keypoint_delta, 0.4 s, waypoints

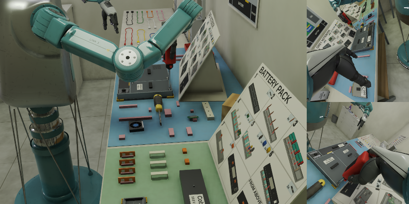R 42 437 1282, -13 99 7, -27 -10 96, 35, tips 17 13 124, 22 63 125, 5 64 125. L -234 454 1731, 1 100 0, -66 0 75, 62, tips 15 5 125, 15 -99 126, 6 -43 74. Base. Camera 624, -2 45 89, 100 5 0

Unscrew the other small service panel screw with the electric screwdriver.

R501508500493498513501501485t504544486i498471487m500484493 L501500500496500503502500496t500500500i500500500m500500500
